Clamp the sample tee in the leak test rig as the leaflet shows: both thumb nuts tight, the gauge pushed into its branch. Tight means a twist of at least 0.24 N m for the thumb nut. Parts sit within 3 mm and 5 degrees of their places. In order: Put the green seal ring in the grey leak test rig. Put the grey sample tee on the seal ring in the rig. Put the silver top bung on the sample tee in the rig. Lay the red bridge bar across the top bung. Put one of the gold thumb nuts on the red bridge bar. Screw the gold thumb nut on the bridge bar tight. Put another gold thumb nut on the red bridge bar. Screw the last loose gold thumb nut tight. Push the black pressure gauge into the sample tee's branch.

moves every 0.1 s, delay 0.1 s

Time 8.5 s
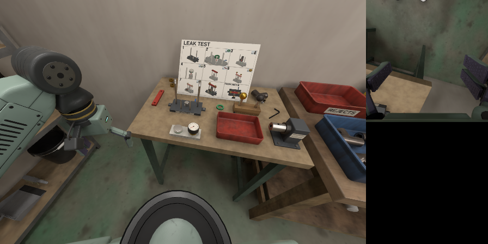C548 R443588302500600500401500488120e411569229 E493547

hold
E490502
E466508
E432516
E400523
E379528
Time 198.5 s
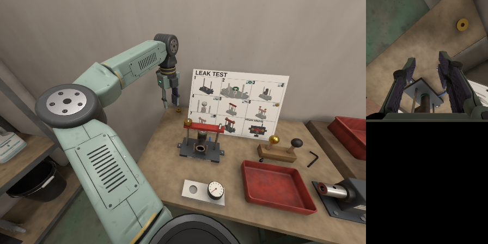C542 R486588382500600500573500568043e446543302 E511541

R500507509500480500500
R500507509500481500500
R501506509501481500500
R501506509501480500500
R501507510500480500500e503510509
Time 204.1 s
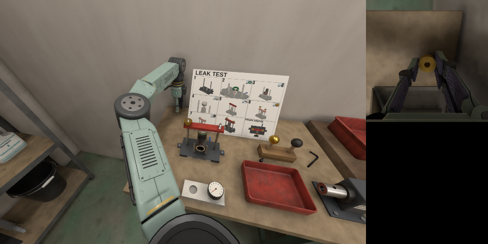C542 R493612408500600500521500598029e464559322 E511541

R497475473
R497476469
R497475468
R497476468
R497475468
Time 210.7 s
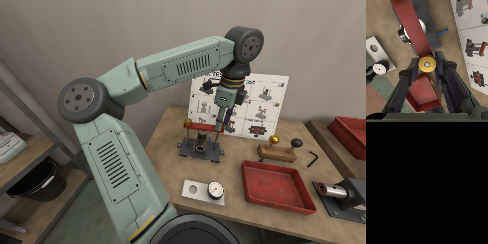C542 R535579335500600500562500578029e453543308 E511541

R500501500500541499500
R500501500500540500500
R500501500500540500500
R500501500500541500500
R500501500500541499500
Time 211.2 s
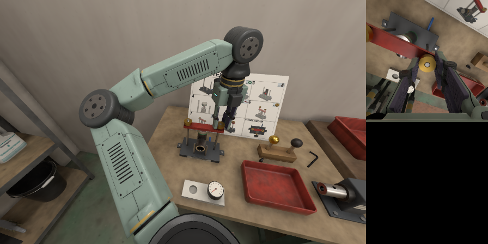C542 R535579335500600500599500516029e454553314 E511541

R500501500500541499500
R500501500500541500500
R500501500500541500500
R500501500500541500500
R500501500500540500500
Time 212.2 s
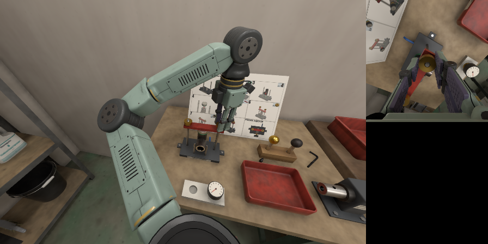C542 R535579335500600500523500403029e457561319 E511541

R500501500500541500500
R500501500500541500500
R500501500500540500500
R500501500500541500500
R500501500500541500500
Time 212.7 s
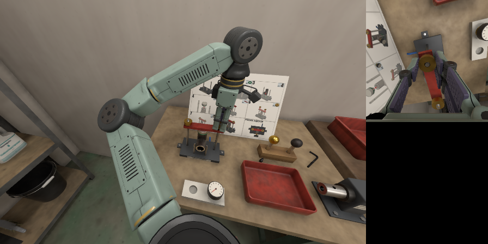C542 R535579336500600500451500413029e457561319 E511541

R500502500500541500500
R500501500500541500500
R500501500500541500500
R500501500500540500500
R500501500500540500500
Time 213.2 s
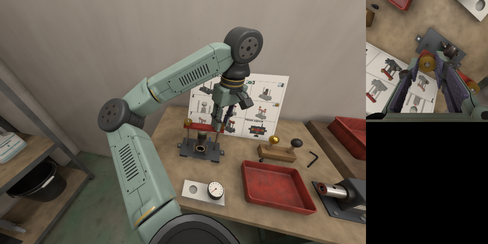C542 R535579335500600500405500470029e457561319 E511541

R500501500500540500500
R500501500500541500500
R500501500500542500500
R500501500500537499500
R500501500500522499500
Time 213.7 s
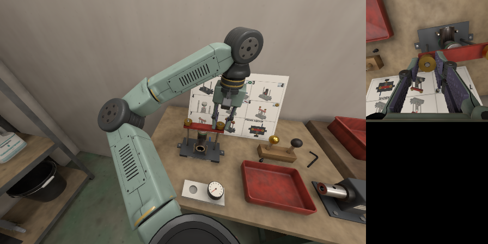C542 R535579335500600500410500543029e457561319 E511541

R500501500500508500500
hold
hold
R500502500500499500514e497496497
R500502500500499500510e497496497
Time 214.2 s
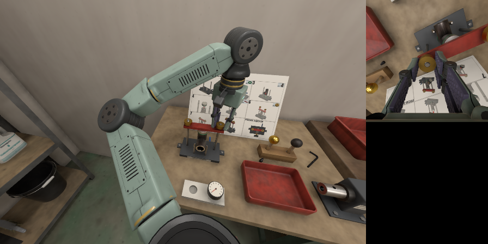C542 R535579335500600500421500561029e457561319 E511541

R500501500e498497498
hold
hold
hold
Re499496498
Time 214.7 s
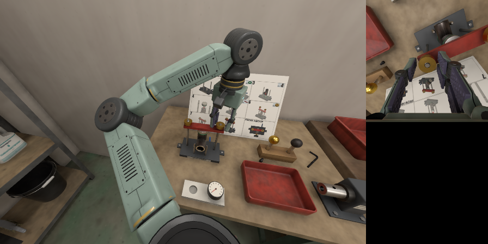C542 R535580335500600500420500560040e456560318 E511541

R500499500500497500500e495486492
R500499500500478500500e488462477
R499500500500458500500e488455472
R499500500500447500500e493468479
R500500500500444499500
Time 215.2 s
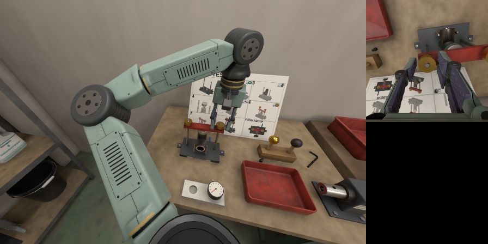C542 R535580335500600500403500524040e453548311 E511541

R500500500500444499500e498482487
R500499500500446500500e499489492
R500499500500446500500e500493495
R500500500500446500500e499500500
R499500500500446500500e499505503
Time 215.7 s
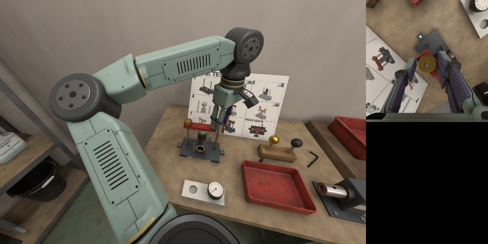C542 R535579335500600500428500431040e452539305 E511541

R500500500500445500500e500500500
R500501500500445500500e500499499
R500500500500446500500e500501501
R500500500500446500500e500501501
R500500500500446500500e500500500
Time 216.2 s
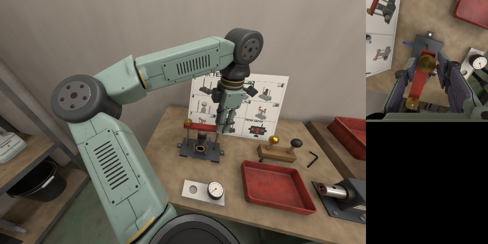C542 R535580335500600500520500402040e452540306 E511541

R500500500500446500500e500500499
R500500500500445500500e500499499
R500500500500445500500e500500500
R500500500500446500500e500503502
R500500500500446500500e500500500
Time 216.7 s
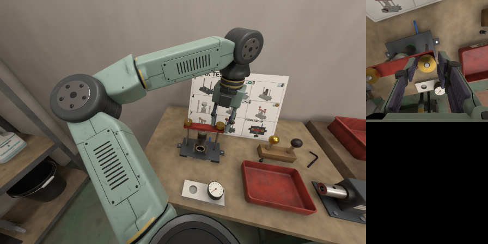C542 R535580335500600500593500463040e452540306 E511541

R500500500500446500500e500498499
R500500500500445500500e500501501
R500500500500445500500e500498499
R500500500500446500500e500497498
R500500500500448500500e500503502
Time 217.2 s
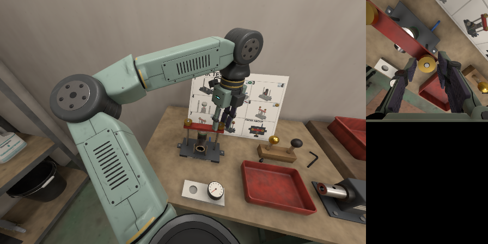C542 R535580335500600500575500566040e452539305 E511541

R500500500500468500500e500507505
hold
R500500500500498500500
hold
hold
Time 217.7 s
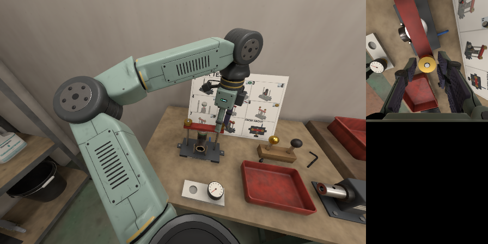C542 R535580335500600500553500585040e452541306 E511541

R500500500500501500460
hold
hold
hold
hold
hold
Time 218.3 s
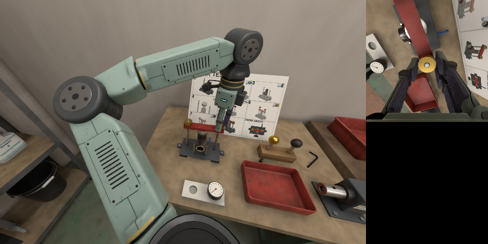C542 R535580335500600500553500585030e452541306 E511541

hold
hold
R500500500500509500500
R500500500500524500500
R500501501500536500500
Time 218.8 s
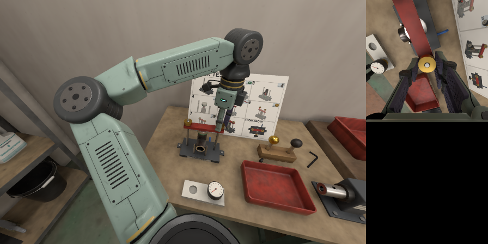C542 R535580335500600500557500582029e452542307 E511541

R500501501500540500500
R500501501500541500500
R500501501500541500500
R500501501500541500500
R500501501500541500500
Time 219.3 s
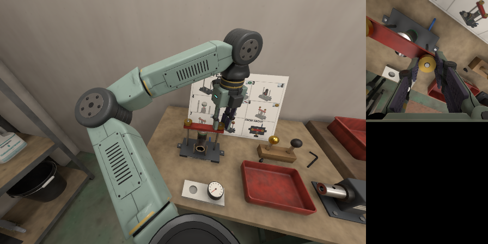C542 R535580335500600500597500525029e453551313 E511541

R500501501500541500500
R500501501500540500500
R500500501500541500500
R500501501500541500500
R501501501500541500500
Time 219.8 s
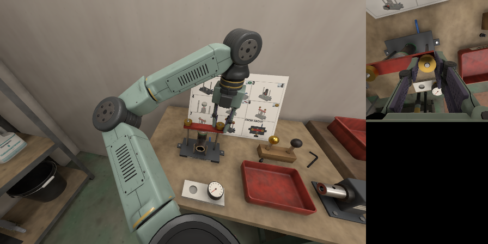C542 R535580335500600500588500452029e456560318 E511541

R501501501500540500500
R501500501500541500500
R501501501500541500500
R501501501500541500500
R501501501500540500500
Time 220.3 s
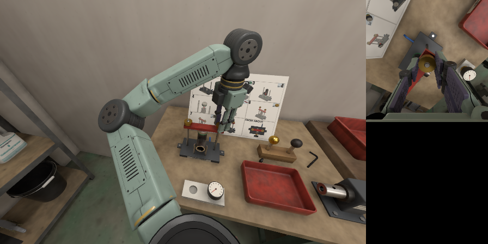C542 R535580335500600500525500403029e457562320 E511541

R501501501500541500500
R501501500500541500500
R501501500500540500500
R501501500500542500500
R501501500500542500500
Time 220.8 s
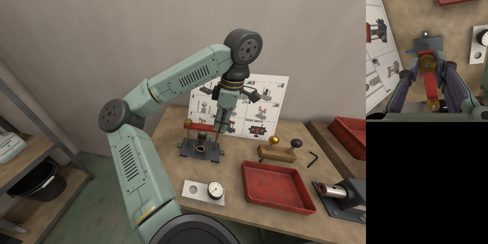C542 R535580335500600500459500409029e457562319 E511541

R501501500500541500500
R501501500500541500500
R501501500500541500500
R501501500500541500500
R501501500500541500500
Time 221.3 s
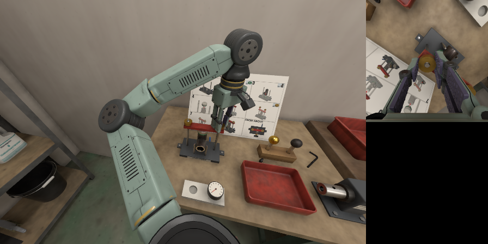C542 R535580335500600500408500461029e457562320 E511541

R501501500500541500500
R501500500500541500500
R500501500500541500500
R500501500500541500500
R500501500500532500500
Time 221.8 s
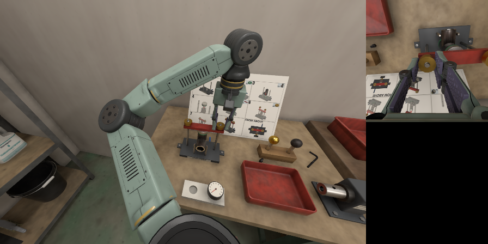C542 R535580335500600500406500535029e457562319 E511541

R500501500500515500500
R500501500500504500500
hold
hold
R500501500500500500514e498495497
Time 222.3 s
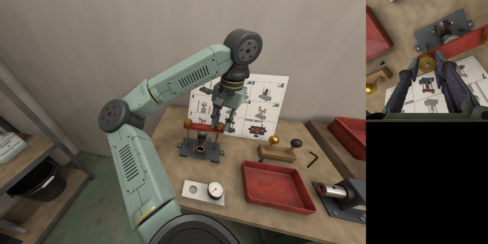C542 R535580335500600500420500560029e457562319 E511541

R500501500500500500511e498495497
Re499499499
hold
hold
hold
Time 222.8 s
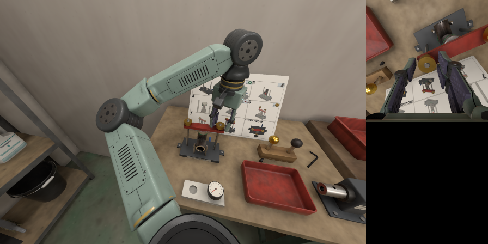C542 R535580335500600500420500560040e457561319 E511541

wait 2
Re499496498
R500499500499496500500e496486493
R500499500499478500500e489461478
R500499500500458500500e488454472
R499500500501448500500
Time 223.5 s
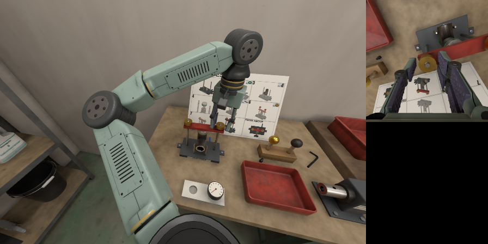C542 R535580335500600499409500542040e454553314 E511541

R500500500500445500500e496479485
R500500500500446500500
R500500500500445500500e499489492
R500499500500445500500e499493495
R500500501500445500500e499499499
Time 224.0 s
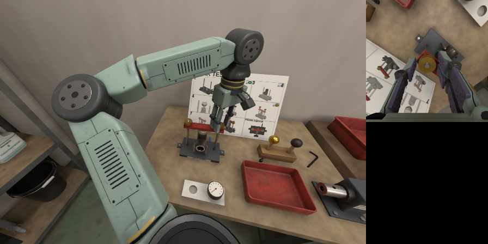C542 R535580335500600499415499447040e453540306 E511541

R499500500500445500500e499501500
R500500500500445500500e499503501
R500500500500446500500e500504503
R500500500500447500500e500500500
R500501500500446500500e500498498
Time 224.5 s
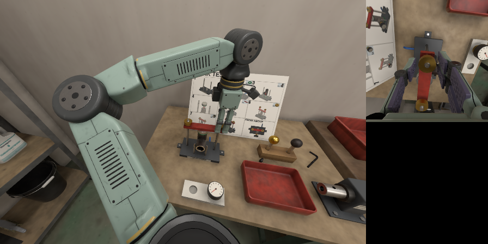C542 R535580335500600499500499400040e452541306 E511541

R500500500500446501500e500501501
R500500500500446501500e500499500
R500500500500446500500e500497498
R500500500500445500500e500501500
R500500500500446500500e500504503
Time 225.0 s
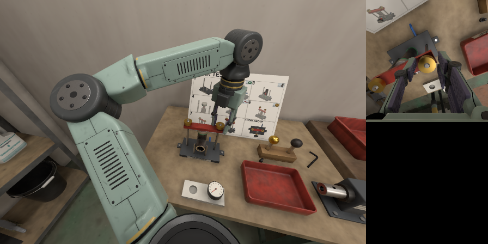C542 R535580335500600499584500446040e452539306 E511541

R500500500500446500500e500499499
R500500500500445501500e500498499
R500499500500446501500e501501501
R500500500500445500500e500502501
R500500500500445500500e499501500
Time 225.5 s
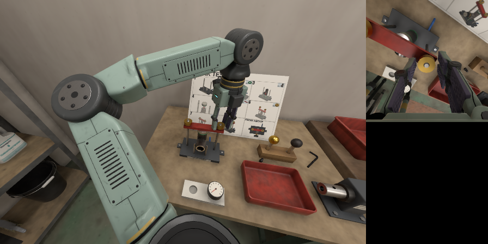C542 R535580335500600500591500542040e453540306 E511541

R500500500500450500500e500498499
R500500500500467500500
R500500500500488500500
R500500500e500502502
hold
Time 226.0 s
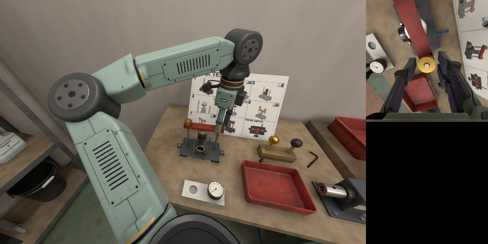C542 R535580335500600500553500585040e452539305 E511541

hold
R500500500500500500460
hold
hold
hold
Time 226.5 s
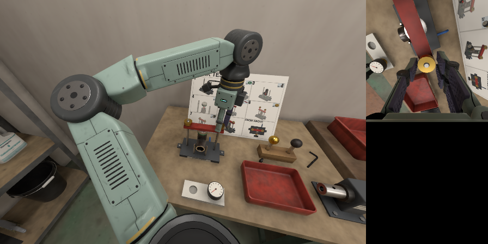C542 R535580335500600500553500585032e452540306 E511541

hold
hold
hold
hold
R500500500500507500500
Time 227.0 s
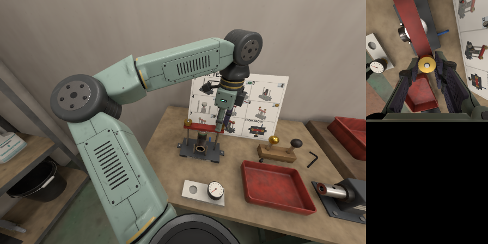C542 R535580335500600500553500585029e452540306 E511541

R500500500500518500500
R500500500500527500500
R500501500500530500500
R500501501500529500500
R500501501500529500500
